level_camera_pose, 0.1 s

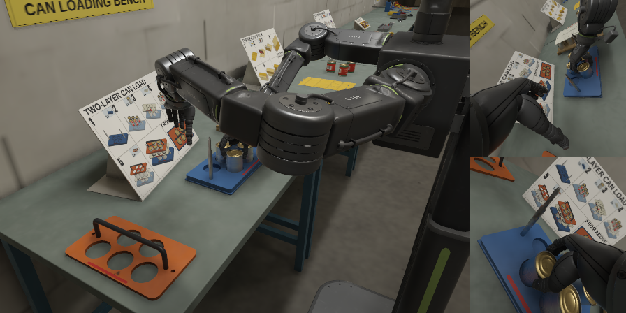R -3 518 943, 0 100 0, -99 0 17, 47, tips 13 9 105, 20 69 105, 5 69 106, -9 35 47, -19 36 43. L -116 346 744, 0 100 0, 20 0 -98, 81, tips 13 10 103, 18 -89 104, 3 -90 105, -11 -90 102, -24 -88 86. Base. Camera 587, 0 49 87, 100 1 0
R499630486500600500401500517047t500500500i500500500m500500500r500500500l500500500 L471586436500600500520500402081t500500500i500500500m500500500r500500500l500500500 B500500500

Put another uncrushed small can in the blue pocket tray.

R499630486500600500401500517032t503533492i498482497m500483495
